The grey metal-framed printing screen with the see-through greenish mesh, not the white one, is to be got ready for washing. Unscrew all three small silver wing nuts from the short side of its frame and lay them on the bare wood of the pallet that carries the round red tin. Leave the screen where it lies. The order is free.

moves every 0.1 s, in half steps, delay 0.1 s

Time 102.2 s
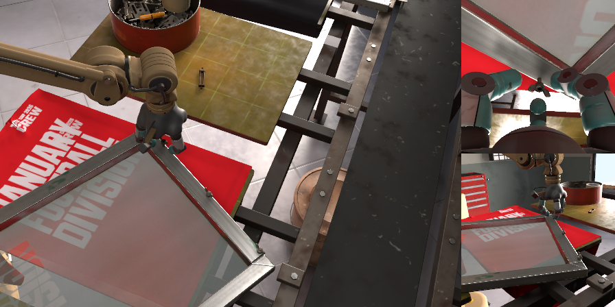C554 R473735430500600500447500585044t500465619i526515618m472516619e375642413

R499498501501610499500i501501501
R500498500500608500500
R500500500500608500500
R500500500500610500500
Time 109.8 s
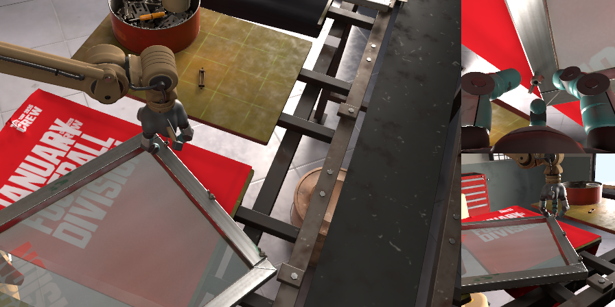C554 R473735431500600500405500530044t500467619i528516619m472516620e375642413

R500500500500610500500
R499498499500610500500
R499498499500610500500
R500498500500610500500
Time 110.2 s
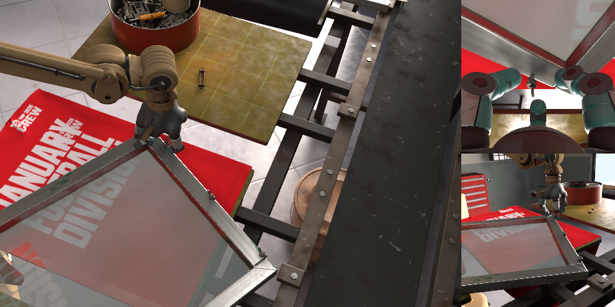C554 R473735431500600500456500590045t500467620i528516620m472516620e375642413

R500500500500610500500
R500500500500608500500
R500500500500608500500
R500498500500610500500
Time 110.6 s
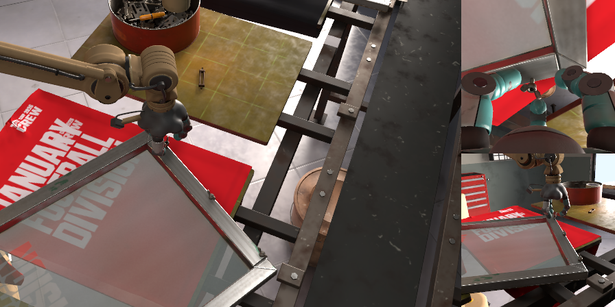C554 R473735431500600500524500597045t500467620i528516620m472516620e375642413

R500498500500610500500
R499498499500610500500
R499500499500608500500
R500500500501610499500
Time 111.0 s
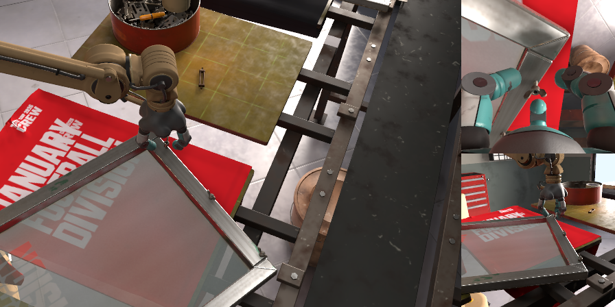C554 R473735431500600499587501549045t500467620i528516620m472516620e375642413

R500500500501610499500
R499498499500610500500
R499498499500610500500
R500500500500610500500
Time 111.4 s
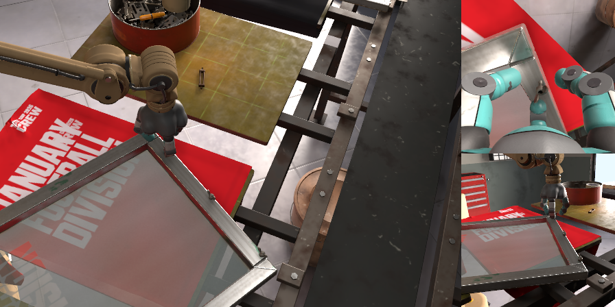C554 R473735431500600500593500462045t500467620i528516620m472516620e375642413

R500500500500610500500
R500498500500608500500
R499498501500608500500
R497500500500610500500
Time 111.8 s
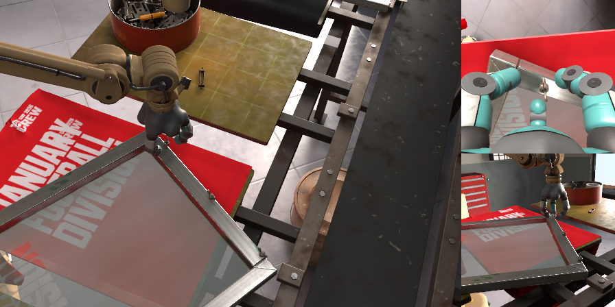C554 R473735431499600500537500407045t500467620i528516620m472516620e375643413

R499500499500610500500
R500498500500610500500
R500498500499602499500
R500500500499564499500
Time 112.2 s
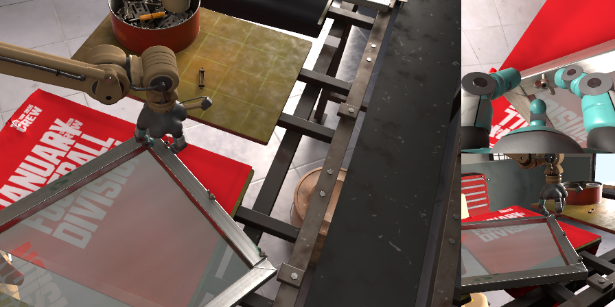C554 R473735431499600500468500405045t500467620i528516620m472516620e375643413

R500500500500524500500
hold
hold
R499498499500504500500t500502500i499499500m502499500
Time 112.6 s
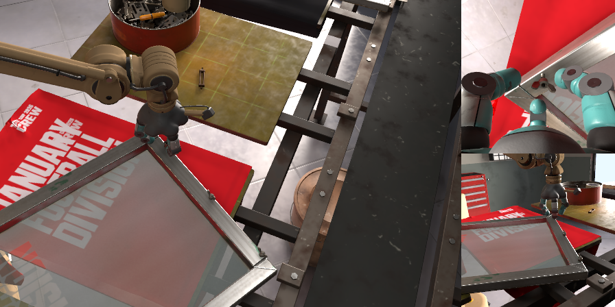C554 R473735431500600500450500413045t500467620i528516620m472516620e375643413

R500498497500510500500t500506500i495497500m505497500
R501498496500514500500t500509500i493496500m508496500
R503498497500514500500t500511500i490494500m510494501
R501498499501514499500i489494503m510494503
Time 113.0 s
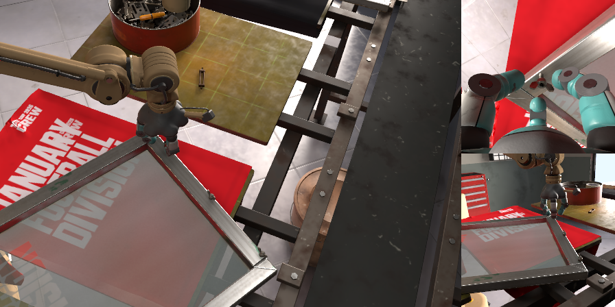C554 R474735430499600500443500418031t500475620i523513620m477513620e375643413

R500498497501514499500t500506500i494496502m506496501
R500498497500514500500t500504499i495497500m506496500
R501500496500514500500t500503498i494496494m506497495
R500500497499514499500t500506496i491495493m508496494
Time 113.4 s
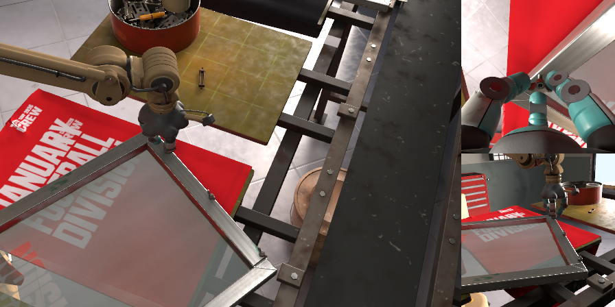C554 R474735430500600501435500424019t500479620i518510623m484509622e375643412

R500498497499510499500t500507495i490494491m509495492
R494496503500492500500t500507495m507496493
R492498506500468500500t500503498i497498498m504497497
R492496506500434500500i499499500m504497497
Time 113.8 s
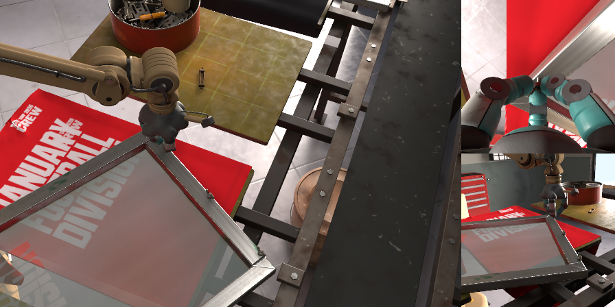C554 R474735430500600500439500421010t500483617i513507617m487507619e375642412

R496496504500404500500m505496496
R499498501500390500500t500503498i498499499m506495495
R500498500500388500500i496498497m507495494
R500498500500388500500t500504497m507495494
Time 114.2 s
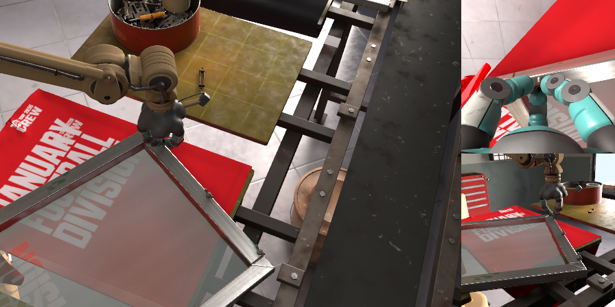C554 R473735430500600500510500400009t500483617i513507618m488507618e375642413

R500500500500388500500m506495495
R500500500500388500500t500503498i499499499m504496497
R501500499500388500500m504496496
R501502499500386500500i499499499m504496496
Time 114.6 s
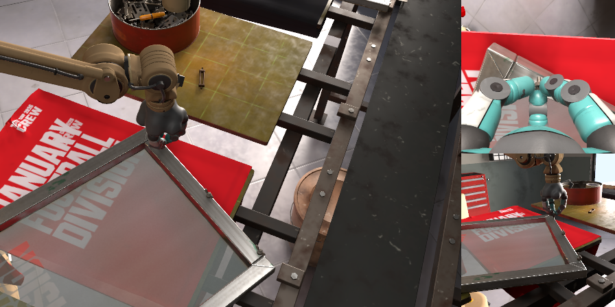C554 R473734430500600500579500439007t500484616i512507617m490506617e375642413

R500502500500388500500t499503498m504495496
R500502500500388500500m504495496
R501502501500388500500m504495496
R501500501500388500500m504495496
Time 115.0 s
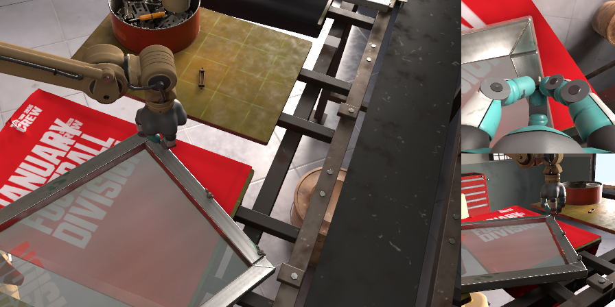C554 R473734430500600500599500517006t500484616i512507617m490506617e374642413

R501500501500388500500i500499500m504495496
R503502503500388500500i500499500m504495496
R501502501500386500500t499503499i500499500m504495496
R501502501500388500500t499503498m504494495
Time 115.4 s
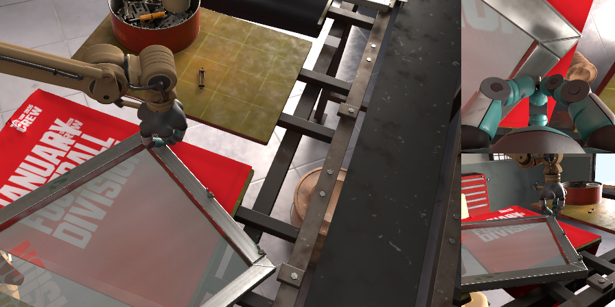C554 R473734430501600500554500584006t500485616i512507618m490506617e374641413

R500502503500388500500t499503498m504494495
R500502503499388501500t499503498i500499500m504494495
R500500503499388501500t499503498i500499500m504494495
R499500504500388500500t499503498i500499500m505494495
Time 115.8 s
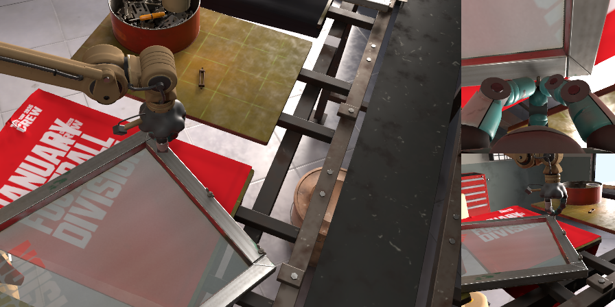C554 R473734430501600500486500599006t500485616i512507618m490506617e374642412

R499502504500386500500t499503498i500499500m505494495
R499500501500386500500t499503498i500499500m505494495
R500500500500388500500t499503498i500499500m505494495
R500502500500388500500t499503498i500499500m505493495
